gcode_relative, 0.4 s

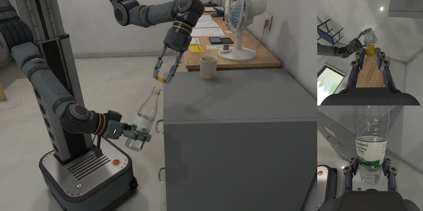R 561 0 29, 24 80 -55, 97 -20 14, 54. L 556 110 201, -1 -58 -82, 70 58 -41, 30. Camera 1086 -399 536, -63 58 -52, 69 72 -4

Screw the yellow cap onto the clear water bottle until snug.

T1 G91 G1 X0.2 Y-0.3 Z-0.2 A0.0 B0.0 C0.0 S44.8
T2 G91 G1 X1.7 Y-14.7 Z-16.8 A0.0 B0.0 C0.0 S0.0
